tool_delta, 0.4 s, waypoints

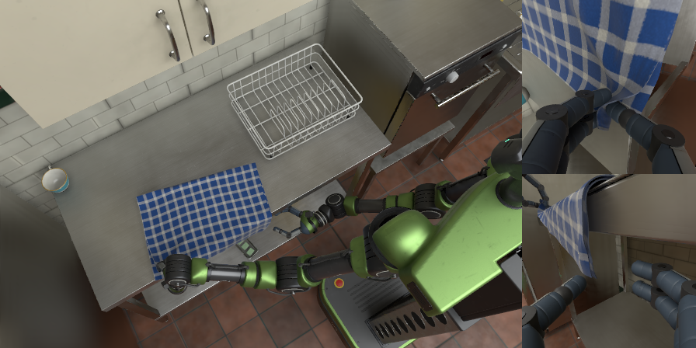R 25 1550 495, -100 0 6, 6 0 100, 46, tips 0 -32 145, 12 31 146, -12 31 147. L -360 1429 292, -50 75 44, 28 62 -73, 0, tips 0 5 145, 12 -6 148, -12 -5 147. Camera 2360, -2 91 41, 100 3 0

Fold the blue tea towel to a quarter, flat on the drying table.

R500500500501499500499t500500500i500500500m500499500 L501500501t500477488i500520490m500518491
